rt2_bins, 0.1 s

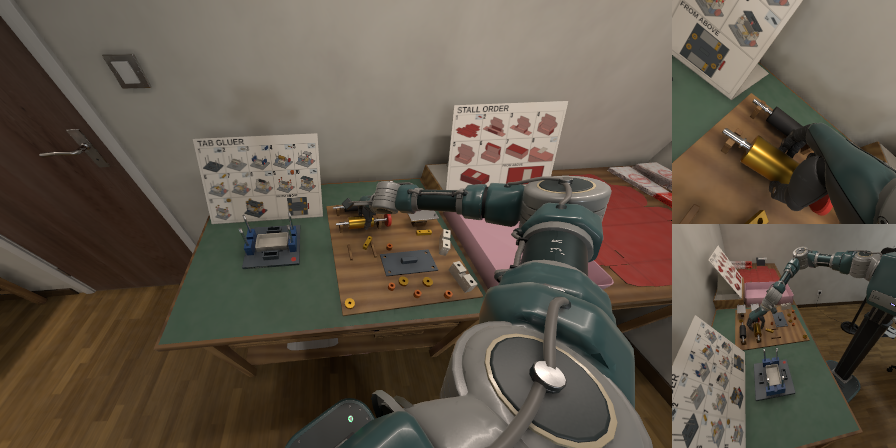R 545 -410 46, 1 1 -100, 92 -38 1, 37, tips 15 22 124, 24 74 125, 6 74 125, -10 40 63, -21 39 57. Base. Head -30 47. Camera 122 -46 624, 59 -34 -73, -50 -86 0

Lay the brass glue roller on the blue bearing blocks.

0 128 128 128 128 128 128 196 128 128 128 128 128 128 128 128 128 128 128 128 128 128 128 128 128 128 128 128
